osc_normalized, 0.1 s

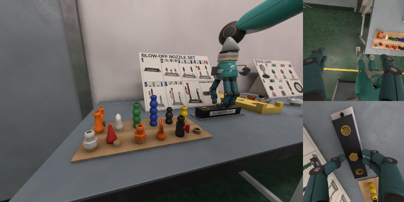R 484 -385 53, 0 0 -100, -97 26 0, 39, tips 0 -29 145, 12 28 146, -12 28 147. L 464 246 338, 0 0 -100, 0 -100 0, 126, tips 0 75 145, 12 -74 147, -12 -74 147. Base. Head -16 15. Camera 188 -25 160, 93 -26 -26, -27 -96 0

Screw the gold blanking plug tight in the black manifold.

[0.000, 0.000, -0.006, 0.001, 0.000, 0.065, 0.37, 0.000, 0.000, 0.000, 0.000, 0.000, 0.000, 0.000, 0.000, 0.000, 0.000, 0.000, 0.000, 0.000, 0.000, 0.000, -1.00, 0.000, 0.000, 0.000, 0.000, 0.000, 0.000, 0.000, 0.000, 0.000, 0.000, 0.000, 0.000, 0.000, 0.000]
